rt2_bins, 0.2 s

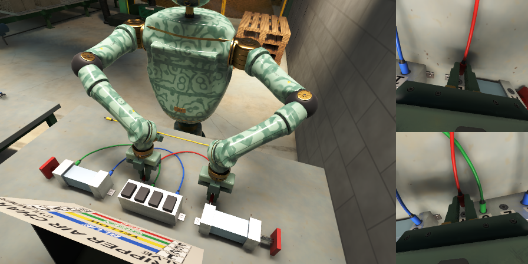R 505 -6 897, 14 0 -99, 1 100 0, 13. L 506 255 898, 14 0 -99, 0 100 0, 13. Base. Camera 869 261 1532, -72 -16 -68, -28 96 7

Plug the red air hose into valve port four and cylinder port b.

0 128 128 128 129 128 129 255 128 128 128 128 128 128 255 128 128 128
